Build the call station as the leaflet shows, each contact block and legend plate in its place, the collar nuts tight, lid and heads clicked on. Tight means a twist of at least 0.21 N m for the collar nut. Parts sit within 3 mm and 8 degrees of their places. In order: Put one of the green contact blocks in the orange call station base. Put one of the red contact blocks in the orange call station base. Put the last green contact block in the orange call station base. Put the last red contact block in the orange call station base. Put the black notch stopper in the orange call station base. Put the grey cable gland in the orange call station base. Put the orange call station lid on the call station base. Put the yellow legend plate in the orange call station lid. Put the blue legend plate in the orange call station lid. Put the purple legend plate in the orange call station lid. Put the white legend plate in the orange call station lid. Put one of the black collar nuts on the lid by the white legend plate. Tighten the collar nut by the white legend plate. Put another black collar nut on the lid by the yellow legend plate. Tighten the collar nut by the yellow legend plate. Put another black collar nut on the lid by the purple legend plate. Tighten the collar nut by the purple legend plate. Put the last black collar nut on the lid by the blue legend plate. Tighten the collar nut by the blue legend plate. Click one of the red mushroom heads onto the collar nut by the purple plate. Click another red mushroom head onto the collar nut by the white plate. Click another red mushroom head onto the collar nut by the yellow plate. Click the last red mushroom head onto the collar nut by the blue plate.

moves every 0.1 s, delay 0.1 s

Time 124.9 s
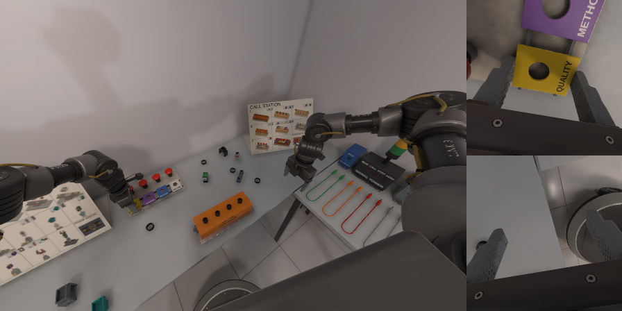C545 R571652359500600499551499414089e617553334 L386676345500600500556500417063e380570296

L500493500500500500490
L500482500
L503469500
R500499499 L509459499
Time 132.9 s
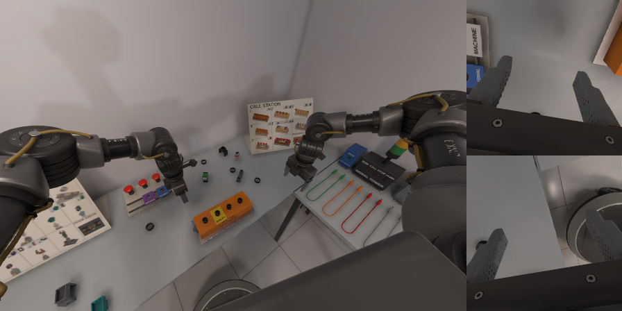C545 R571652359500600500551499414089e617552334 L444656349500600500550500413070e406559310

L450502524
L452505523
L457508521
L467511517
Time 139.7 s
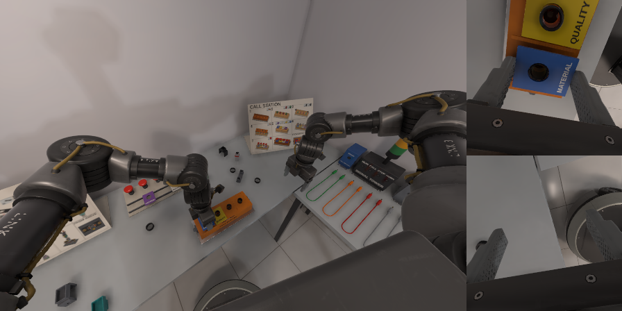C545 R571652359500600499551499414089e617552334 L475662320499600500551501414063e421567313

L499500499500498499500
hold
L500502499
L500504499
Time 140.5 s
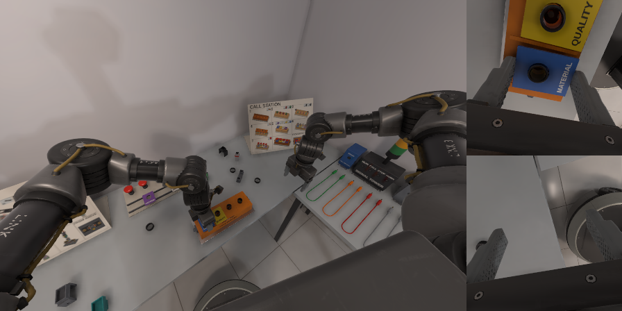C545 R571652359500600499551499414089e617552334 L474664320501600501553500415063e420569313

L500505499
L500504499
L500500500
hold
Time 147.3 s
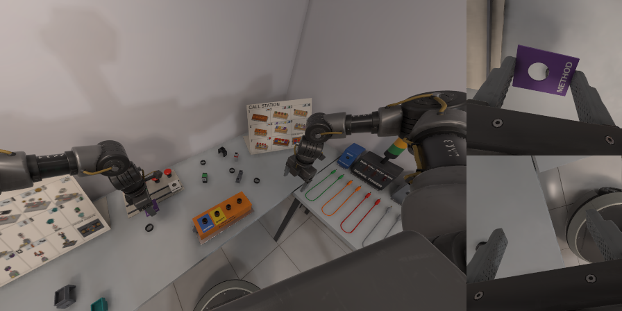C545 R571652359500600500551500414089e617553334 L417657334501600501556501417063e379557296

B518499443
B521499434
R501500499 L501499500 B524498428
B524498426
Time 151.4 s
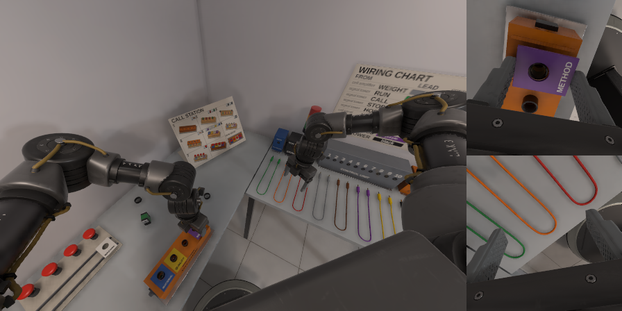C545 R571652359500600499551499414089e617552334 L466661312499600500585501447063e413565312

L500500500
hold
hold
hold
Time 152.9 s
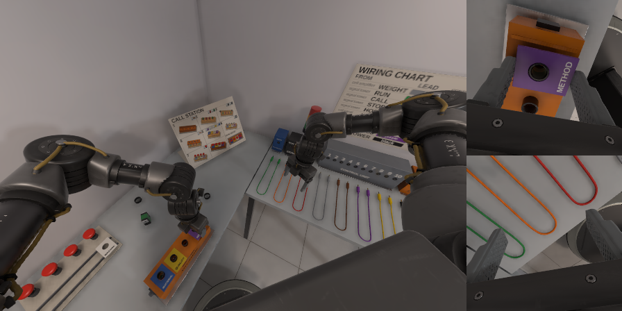C545 R571652359500600499551499414089e617552334 L466662312499600500585501448063e412566312

L500504500
L500504499
L500505499
L500504500
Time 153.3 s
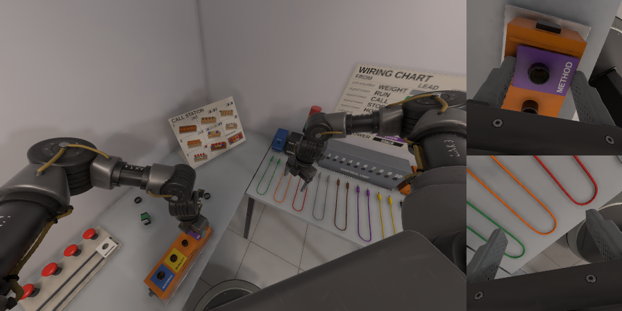C545 R571652359500600499551499414089e617552334 L466664312499600500585501448063e412567312

L500500500
hold
hold
hold
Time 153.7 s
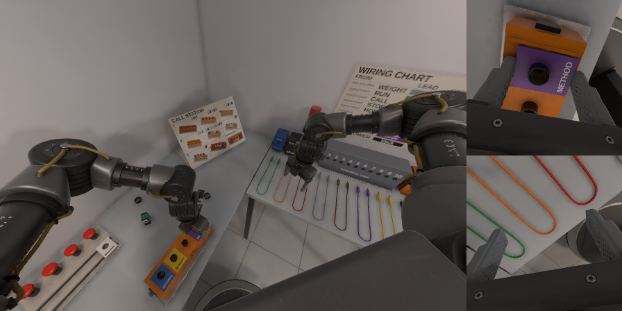C545 R571652359500600500551499414089e617552334 L466665312499600501585501448063e412568312

hold
hold
L500500500500500500510
L500500500500500500507
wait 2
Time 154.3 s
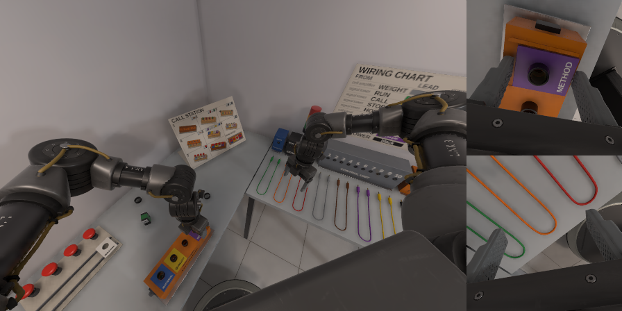C545 R571652359500600499551499414089e617552334 L466665312499600500585501448073e412568312

hold
L500493500
L499482500
L489476498
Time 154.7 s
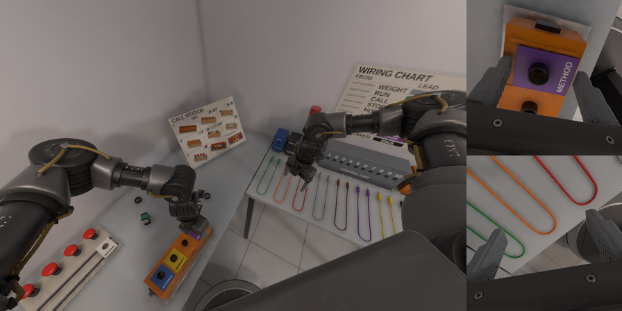C545 R571652359500600499551499414089e617552334 L466664312499600500585501448070e412567312

L474476496
L461484495
L452494494500499499500
L447501492
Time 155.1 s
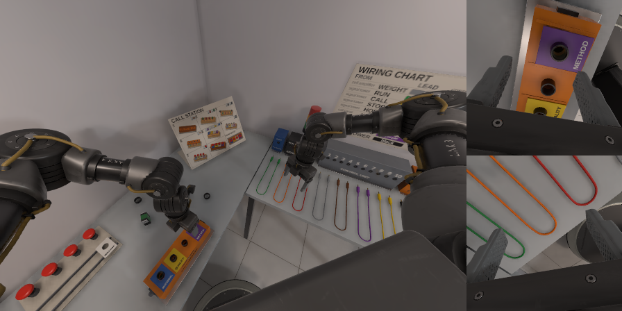C545 R571652359500600499551499414089e617552334 L456655311499600501585501448070e402560309

L446502493499499500500
L446502493e453495470
L447502493500499500500e456495467
L447502493500499500500e457496464
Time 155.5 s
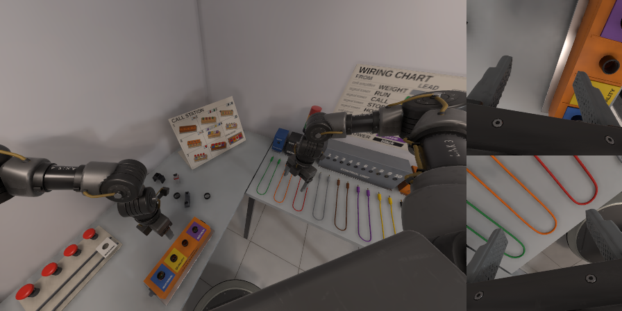C545 R571652359500600499551499414089e617552334 L434655308500600500586500449070e382558298

L446502492500499500500e461496462
L446503493500499500500
L447502493500499500500
L447502493
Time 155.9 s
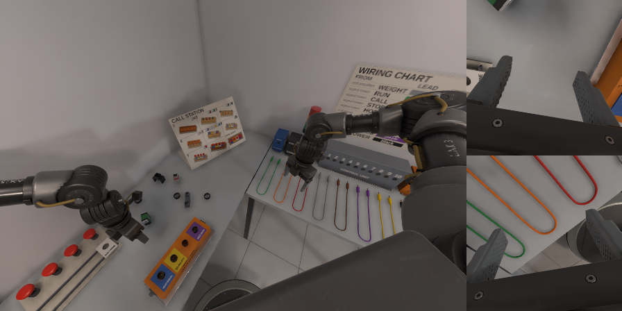C545 R571652359500600499551499414089e617553334 L412657306500600500587500450070e365557283

L447502493500499500500
L449504493
L452507494500499500500
L461510495
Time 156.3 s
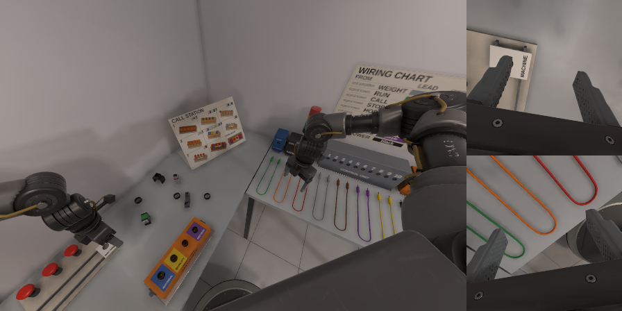C545 R571652359500600499551499414089e617553334 L390658303501600500587500451070e353557266

L474513497500499501500
L487511499
L495506500
L499501500
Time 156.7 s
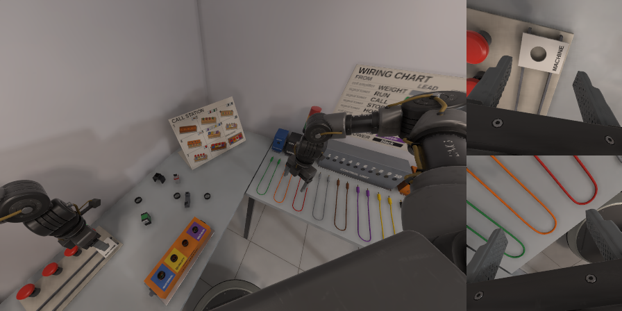C545 R571652359500600500551499414089e617553334 L378663302500600500588500452070e350559260

hold
L500499500500500500504
L500505500
L500513500e502506504
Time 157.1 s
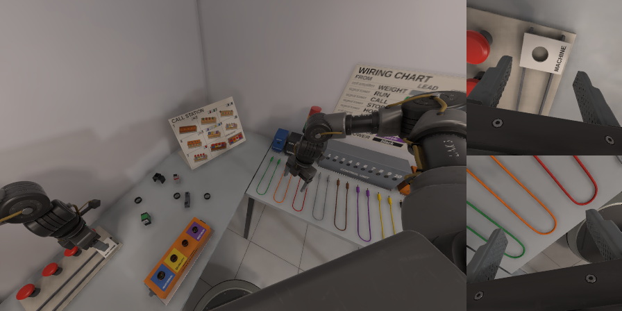C545 R571652359500600500551499414089e617553334 L378663302500600500588500452070e350559260

L500521499e503508506
L500525499
L500523499
L500518499501500500500
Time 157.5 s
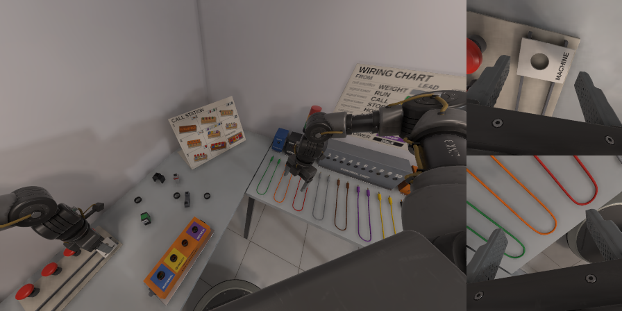C545 R571652359500600500551499414089e617552334 L378670302500600500588500452074e351562262

L500511500
hold
hold
hold
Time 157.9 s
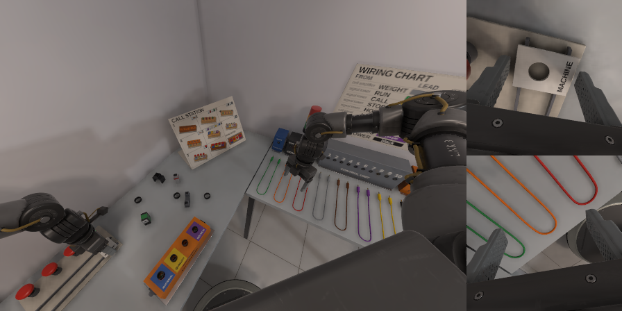C545 R571652359500600500551499414089e617552334 L378675302500600500588500452074e352566263

hold
L500500500500500500460
L500500500500500500460
L500500499500500500460
L500500499500500500460
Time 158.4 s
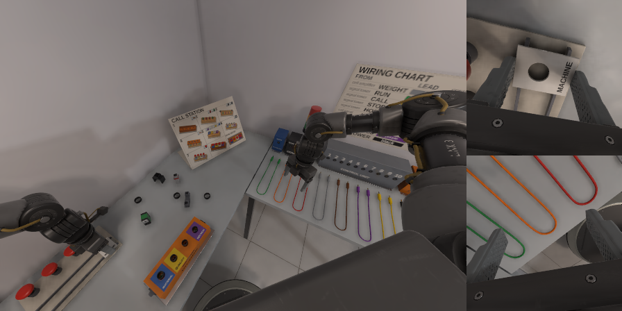C545 R571652359500600499551499414089e617552334 L378675302500600500588500452063e352566263

L500497500500500500490
L500487500500500499490
L502474500500500499490
L508462500500500500500
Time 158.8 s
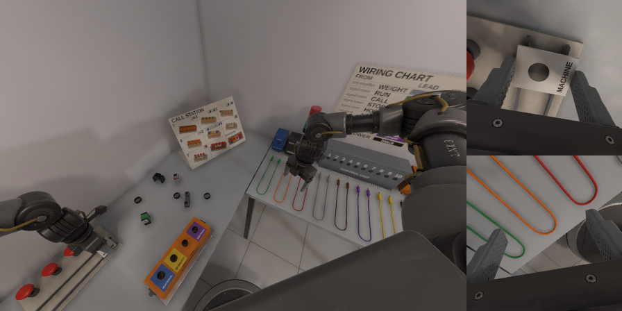C545 R571652359500600499551499414089e617552333 L378672302501600501588500452063e352565262

L518459500
L534469500
L547483499499501500500
L555493500e519496537
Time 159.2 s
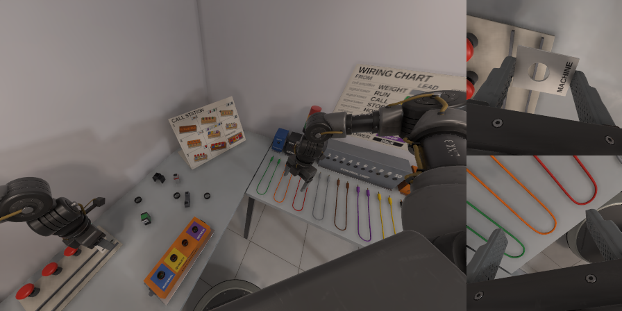C545 R571652359500600500551499414089e617552334 L388658302500600501588500452063e351557262

L556497500499501500500
L556498499
L556498499500502500500
L557498499
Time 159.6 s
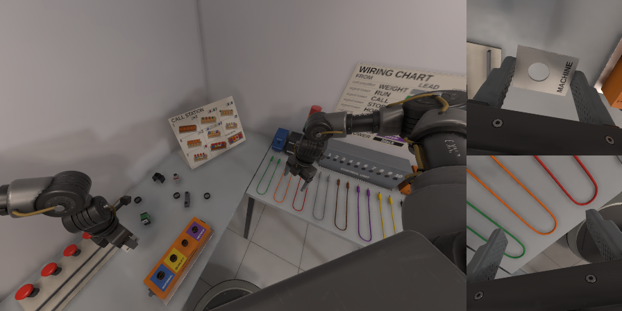C545 R571652359500600499551499414089e617552334 L411656301500600500587500451063e361556278

L556497499
L556498499499501499500
L556498499e549502538
L555498500500502500500e552501536
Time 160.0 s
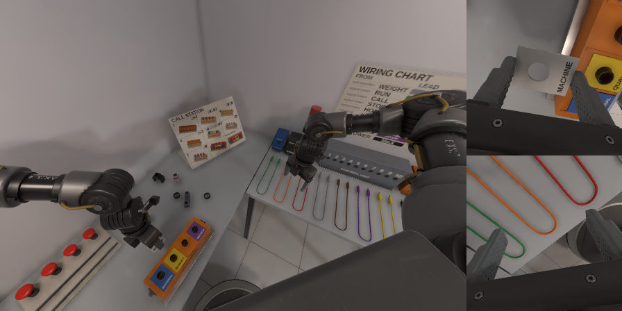C545 R571652359500600499551499414089e617552334 L435655300500600500586500449063e378559295

L553499500e552503531
L544504499e544506523
L534508500
L518513500
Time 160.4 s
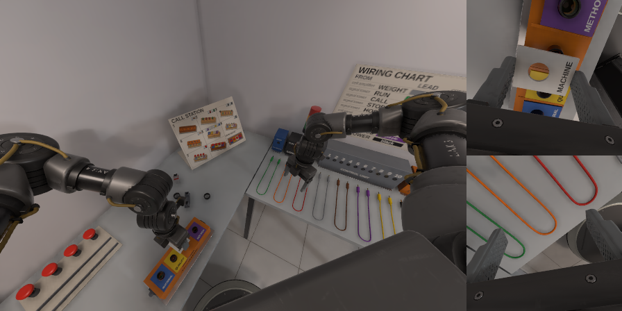C545 R571652359500600499551499414089e617552334 L455656300500600500585500448063e399560308

L507513500500501499500
L501509499
L500503499
hold
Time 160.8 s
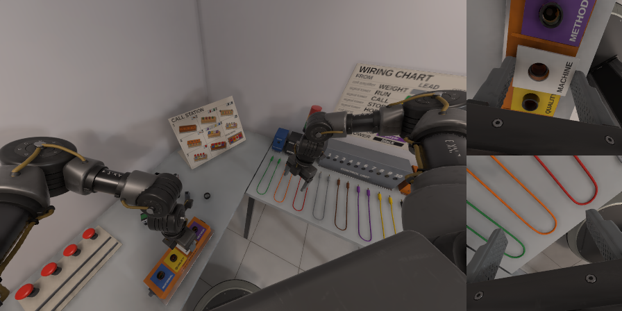C545 R571651359500600500551499414089e617552334 L458660300501600500585499447063e404565309

hold
hold
L499501500500500501500
hold
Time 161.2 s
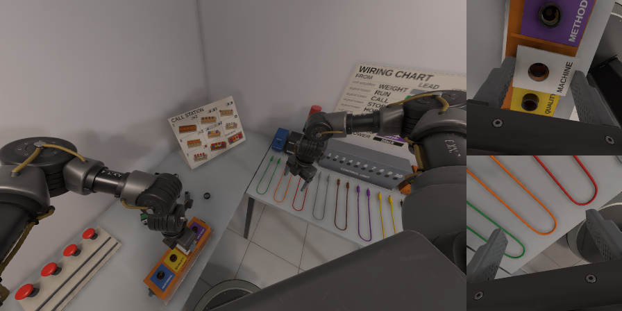C545 R571652359500600499551499414089e617552334 L458660300500600500585500447063e404565309

L500502500500500501500
L501502501
L500504500
L500505500
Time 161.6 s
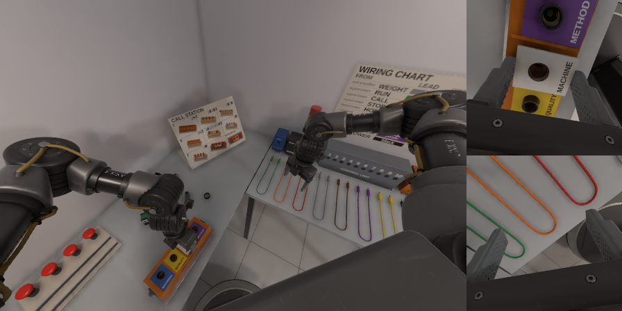C545 R571652359500600499551499414089e617552334 L458661300499600500585501447063e405565310

L500505500
L500504500
L500505500
L500505500
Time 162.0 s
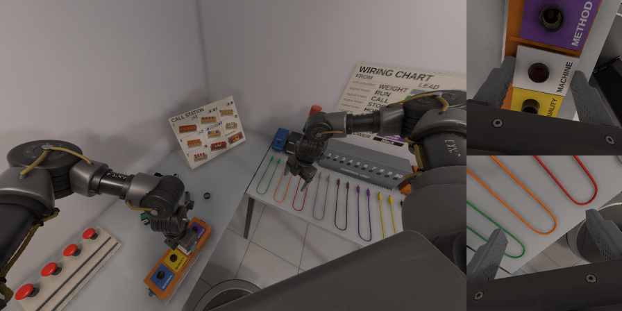C545 R571652359500600499551499414089e617552334 L458663300499600500585501447063e405567310

L500505499
L500504499
L500500500
hold
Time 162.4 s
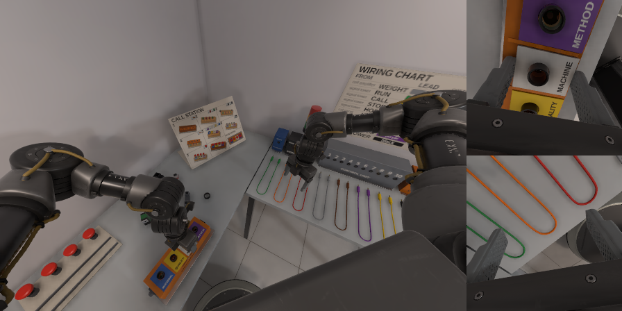C545 R571652359500600500551499414089e617552334 L458664300500600500585500447063e405568309

hold
hold
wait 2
L500500500500500500510
L500500500500500500507
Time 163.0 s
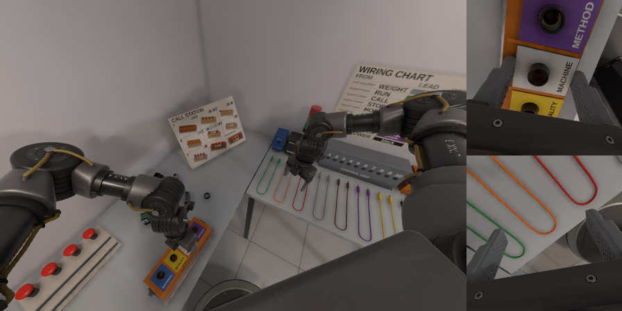C545 R571652359500600499551499414089e617552334 L458664300499600500585500447063e405568309

hold
hold
hold
L499491500
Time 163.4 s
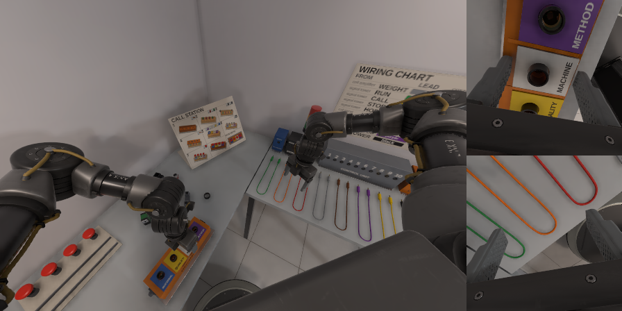C545 R571652359500600499551499414089e617552334 L458664300499600500585500447070e405568309

L499480501500499500500
L495475511500493500500
L488478525500484500500
L482487538500477500500
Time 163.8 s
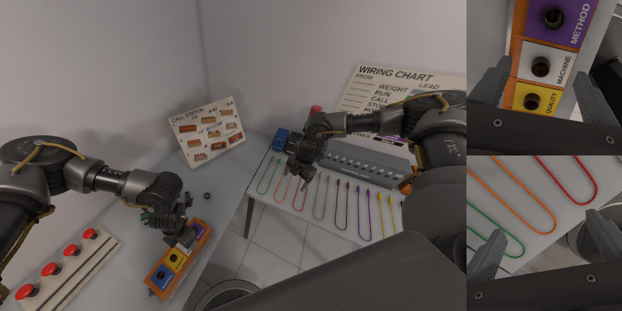C545 R571652359500600499551499414089e617552334 L458658302499600500587501450070e404563310

L479496545500473500500
L478502548500472500500
L478503548500472500500
L478503548500471500500
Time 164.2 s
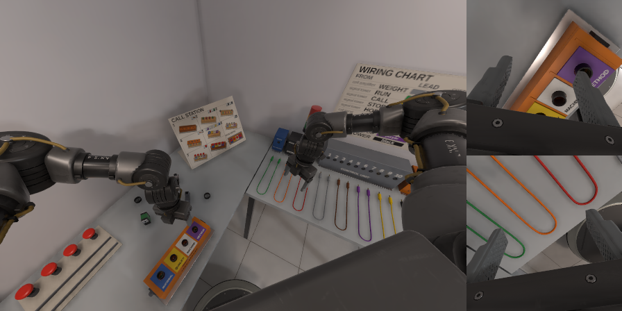C545 R571651359500600499551499414089e617552334 L450655319499600499599500484070e398559307

L478502548501471500500
L478503548501472500500e507501504
L478504548501472500500
L479506547501472500500
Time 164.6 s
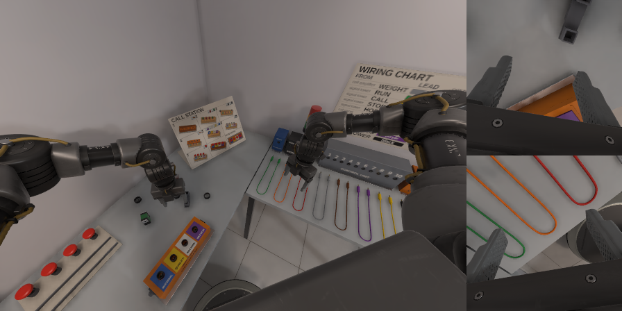C545 R571651359500600500551500414089e617552334 L441656340500600499597500526070e398560307

L480510543501474500500
L485516532501481500500
L491519520501488501500
L496515509501495501500
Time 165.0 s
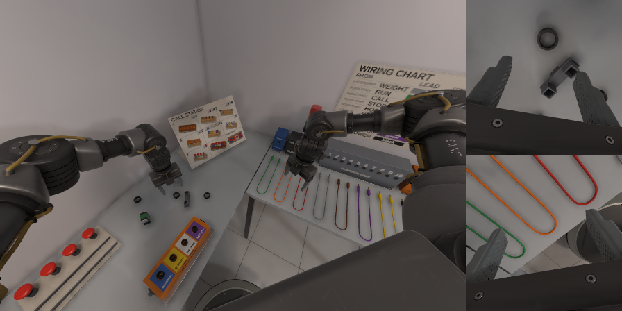C545 R571651359500600500551499414089e617552333 L433659357501600499581500558070e405564310

hold
hold
hold
L500510500500500500474
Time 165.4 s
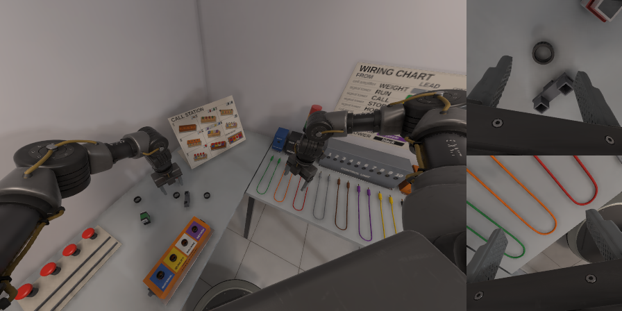C545 R571651359500600499551499414089e617552333 L432663359500600500579500562070e408567310

L500520500
L500527499
L500527499
L499524499
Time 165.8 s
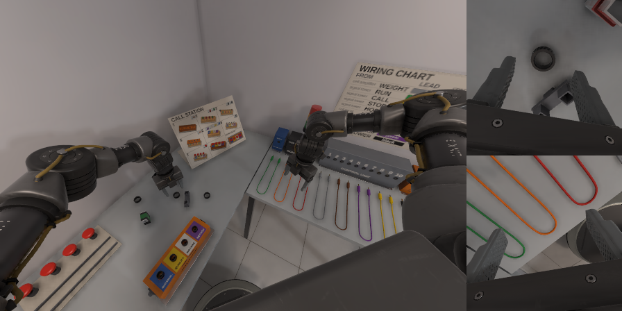C545 R571651359500600499551499414089e617552333 L432670359500600499579500562056e410572310

L500518499
L500510499
hold
L500500501
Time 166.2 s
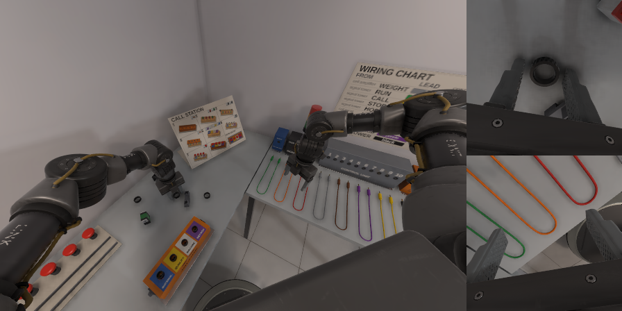C545 R571651359500600499551499414089e617552333 L432678359500600499579500562044e413578310

hold
hold
L499500500500500500460
L499500500500500500460
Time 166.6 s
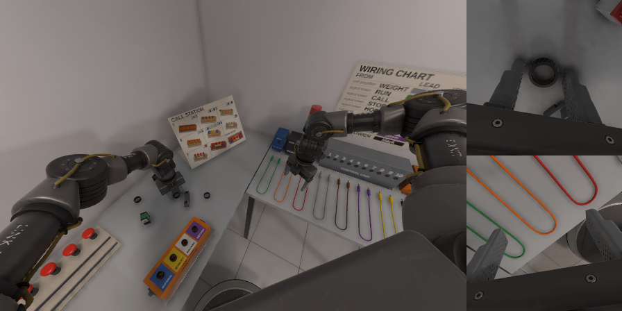C545 R571651359500600499551499414089e617552333 L432678359500600500579500562044e413578310

L500500499500500500460
L500500499500500500468
L500498500
L500488500
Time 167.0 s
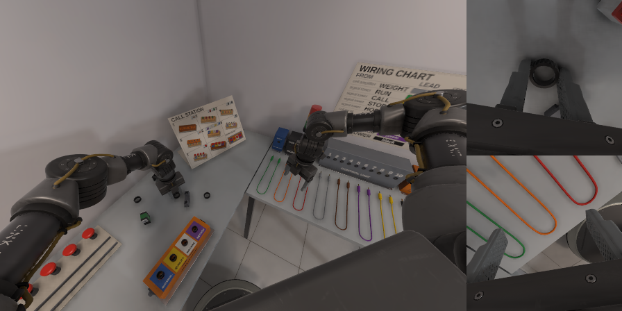C545 R571651359500600499551499414089e617552333 L432678359500600500579500562031e413578310

L500476500
L500464499500499500500
L502457495500496500500
L507459483500487500500e478472497
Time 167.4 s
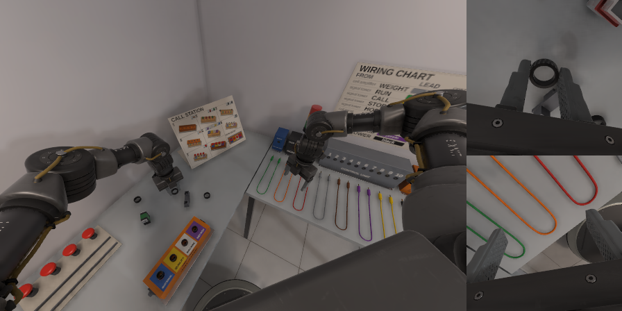C545 R571651359500600499551499414089e617552333 L432667359500600500578500563031e409572310

L513467471500477500500e477475495
L517481462499470500500e479487492
L519492457499465499500e483492493
L519498456499464499500e488497495
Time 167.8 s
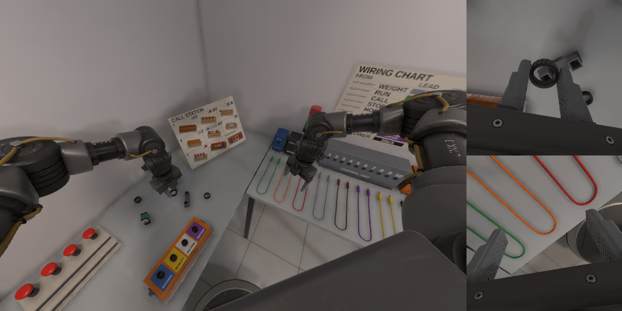C545 R571651359500600499551499414089e617552334 L437656347500600501553500585031e399563308

L519499456499464500500e493496497
L520499455499464500500e497494499
L520498455499464500500e499493500
L520498455499464499500e502499501
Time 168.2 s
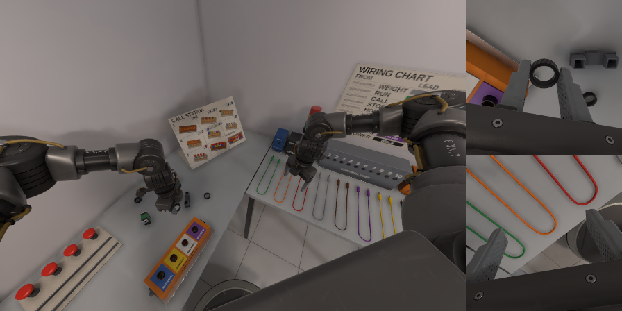C545 R571652359500600499551499414089e617552334 L445655329500600501504499600031e395561306

L520499455499464499500e508495504
L520498456499464500500e512496506
L519499458499466500500e514497507
L516503466499472500500e515499507
